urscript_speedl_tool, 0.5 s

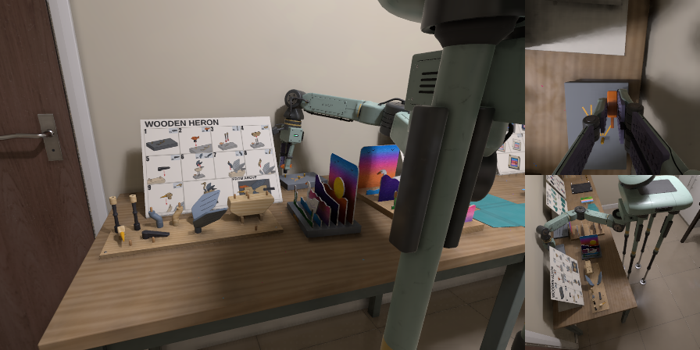R 93 287 1025, -13 99 -5, -34 0 94, 12. Base. Camera 364, 0 31 95, 100 -1 0

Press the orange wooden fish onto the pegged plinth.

speedl(in_tool([-0.001, -0.004, 0.013, 0.00, 0.00, 0.00]), a=5)
rq_move(254)
set_base([0.000, 0.000, 0.000])
